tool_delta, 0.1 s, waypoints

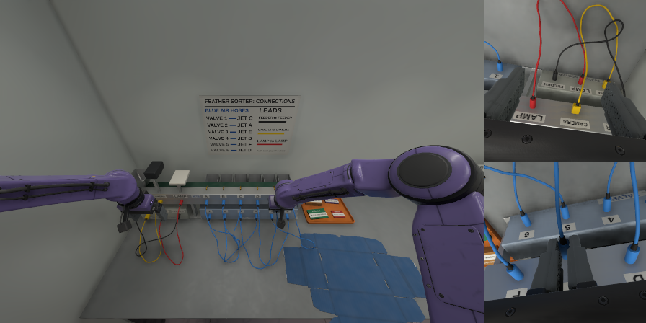R 154 616 441, 0 93 37, -100 0 1, 12. L -341 530 346, 0 99 17, -100 0 0, 94. Base. Head 0 38. Camera 787, 0 62 79, 100 0 0

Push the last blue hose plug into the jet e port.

R486500504500500499488 L499501500500499500500 B500500500 E496499
